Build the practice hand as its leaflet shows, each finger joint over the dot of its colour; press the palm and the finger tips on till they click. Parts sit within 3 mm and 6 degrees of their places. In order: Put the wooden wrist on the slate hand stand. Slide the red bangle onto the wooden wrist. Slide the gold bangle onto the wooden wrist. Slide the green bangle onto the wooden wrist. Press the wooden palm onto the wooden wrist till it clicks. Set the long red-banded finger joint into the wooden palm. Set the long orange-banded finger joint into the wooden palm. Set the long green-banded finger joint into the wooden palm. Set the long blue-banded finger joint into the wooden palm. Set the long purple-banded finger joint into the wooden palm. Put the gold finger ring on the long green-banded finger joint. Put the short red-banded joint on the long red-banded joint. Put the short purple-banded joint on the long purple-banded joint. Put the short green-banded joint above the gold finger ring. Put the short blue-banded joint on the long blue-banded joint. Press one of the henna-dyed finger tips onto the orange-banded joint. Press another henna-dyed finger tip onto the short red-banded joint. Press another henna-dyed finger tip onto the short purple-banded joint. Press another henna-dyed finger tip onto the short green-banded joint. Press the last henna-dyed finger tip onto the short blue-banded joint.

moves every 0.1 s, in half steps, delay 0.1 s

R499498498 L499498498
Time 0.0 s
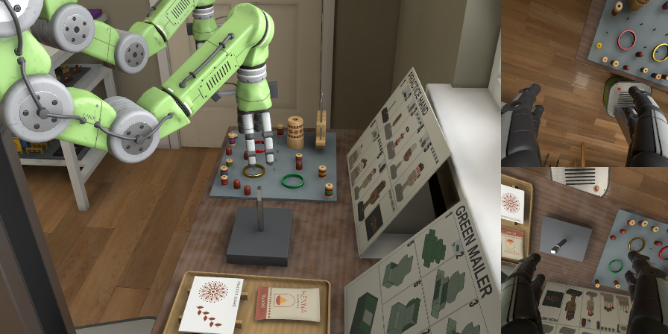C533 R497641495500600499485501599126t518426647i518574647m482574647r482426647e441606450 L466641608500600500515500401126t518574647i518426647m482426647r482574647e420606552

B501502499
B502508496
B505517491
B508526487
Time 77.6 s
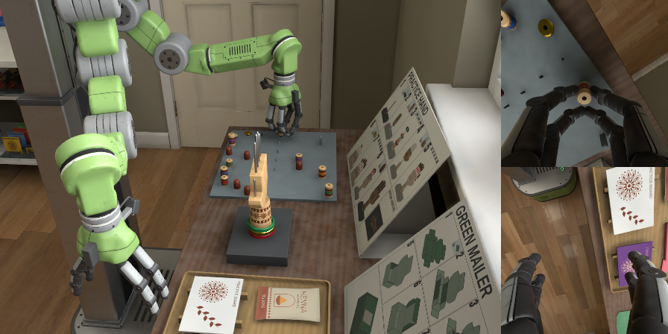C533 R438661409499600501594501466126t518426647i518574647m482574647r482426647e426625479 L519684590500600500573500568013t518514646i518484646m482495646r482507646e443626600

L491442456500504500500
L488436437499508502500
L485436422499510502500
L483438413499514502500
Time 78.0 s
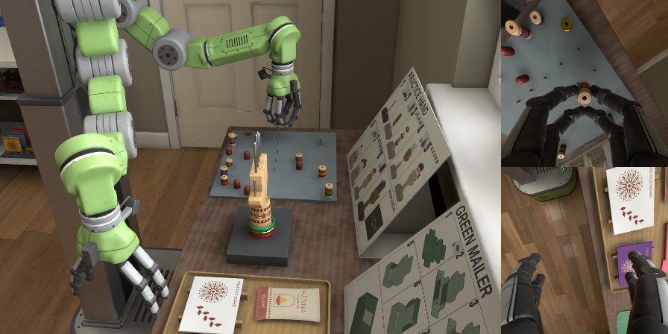C533 R438661409499600501594501466126t518426647i518574647m482574647r482426647e426625479 L518672580500600501575499566013t519514646i518484646m482495646r482506646e444622599

L483440409500520500500
L483440409498522499500
L481442408498522501500
L481442408499524502500
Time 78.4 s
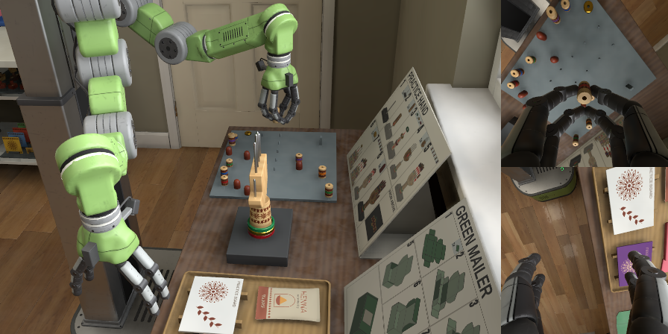C533 R438661409499600501594501466126t518426647i518574647m482574647r482426647e426625479 L514659561501600501583499555013t519514646i518484646m482495646r482506646e448616595

L481444408499524502500
L483444407498524501500
L483444407498524501500
L481444406498524499500
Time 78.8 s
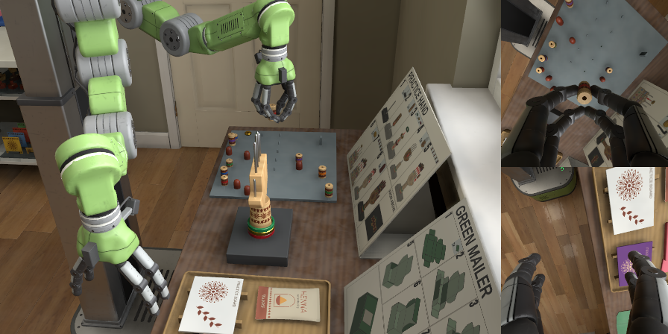C533 R438661409499600501594501466126t518426647i518574647m482574647r482426647e426625479 L510647540500600501592500539013t519514646i518484646m482495646r482506646e454608586

L481442408498522499500
L481442408498522499500
L481442408498524499500t499492497i501513495
L481442408498524499500i501513495
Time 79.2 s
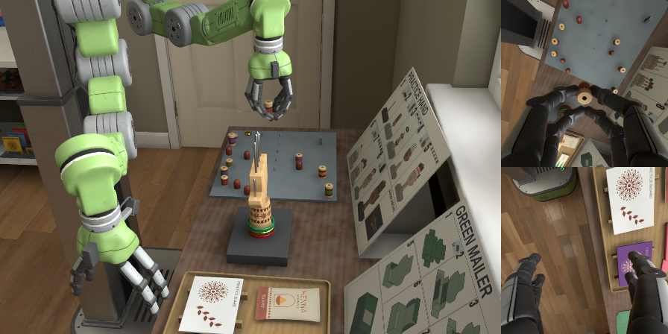C533 R438661409499600501594501466126t518426647i518574647m482574647r482426647e426625479 L506635519500600501597500523013t519514646i518484646m482495646r482506646e459597574

L481444406498524501500i501513495
L481444406496524501500i501513495e515440434
L483450407496522499500i501513495e511442433
L484458405496522499500i501512495
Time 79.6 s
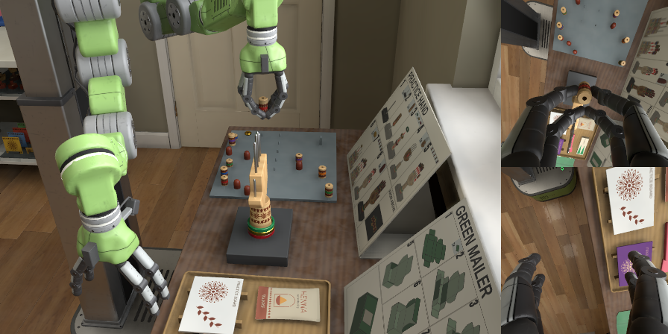C533 R438661409499600501594501466126t518426647i518574647m482574647r482426647e426625479 L503624501499600502600500507013t518514646i518485646m482495646r482506646e463585559

L482472411498520499500i501512495
L484484419496518499500i501512495
L489496433496512499500i501512496
L491500446496508499500i501512496
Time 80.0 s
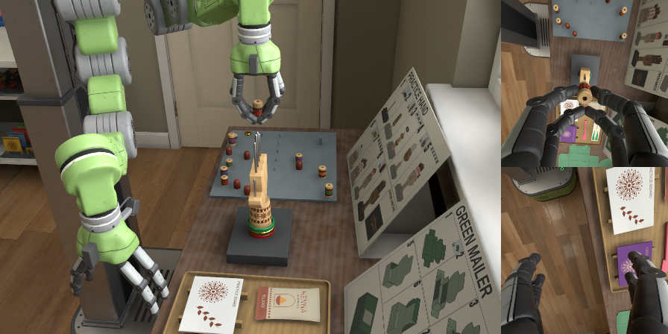C533 R438661409499600501594501466126t518426647i518574647m482574647r482426647e425624480 L499616478500600502599501489013t518514646i518485646m482495646r482506646e465575544

L493500465
L495502486i501512495
L501502498i501512495
Li501512495
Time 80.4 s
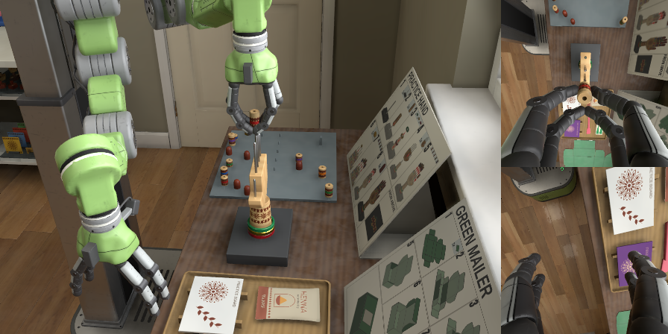C533 R438661409499600501594501466126t518426647i518574647m482574647r482426647e425624480 L497616470500600501599500486013t518514646i518485646m482495646r482506646e466574537

Li501512495
Li501512496
L497500503
L498506506
